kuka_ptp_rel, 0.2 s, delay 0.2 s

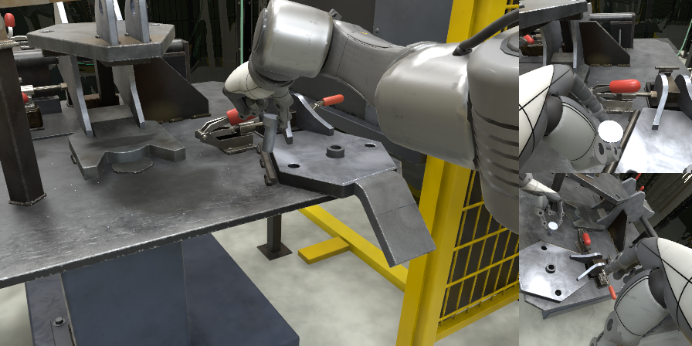R joints 10 116 8 125 -83 61 -136, 449 -339 327, 0 0 -100, 100 0 0, 104, tips 9 -10 133, 25 112 135, 7 113 135, -11 113 131. L joints 70 24 -68 80 58 -37 61, 735 -150 113, -14 -53 -83, -91 39 -10, 16, tips 15 -27 134, 16 -69 135, 7 -48 68, -11 -46 60. Torso joints 630. Camera 557 543 341, 25 -87 -42, -96 -27 0

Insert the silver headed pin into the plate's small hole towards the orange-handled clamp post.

R: PTP_REL {A1 0.04, A2 -0.06, A3 -0.03, A4 0.01, A5 -0.04, A6 0.04, A7 0.00}
L: PTP_REL {A1 -2.12, A2 -0.10, A3 0.76, A4 0.58, A5 0.16, A6 2.16, A7 -0.08}
L: GRIP(0.0)
